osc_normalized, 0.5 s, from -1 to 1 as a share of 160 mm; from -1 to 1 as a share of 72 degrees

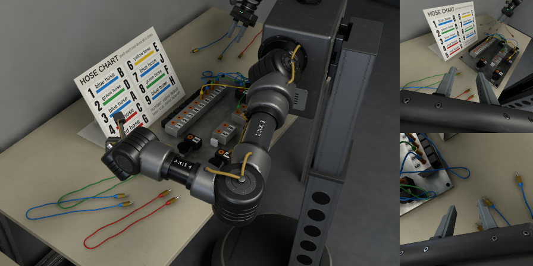R 391 -475 132, 26 48 -84, 86 -51 -2, 40. L 384 436 330, 30 -81 -50, -94 -34 0, 40. Base. Camera -114 1291 1232, 26 -70 -67, -93 -36 1

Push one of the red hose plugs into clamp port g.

[-0.084, -0.517, -0.313, 0.236, -0.087, 0.236, 0.27, 0.000, 0.000, 0.000, 0.000, 0.000, 0.000, 0.26, 0.000, 0.000, 0.000]
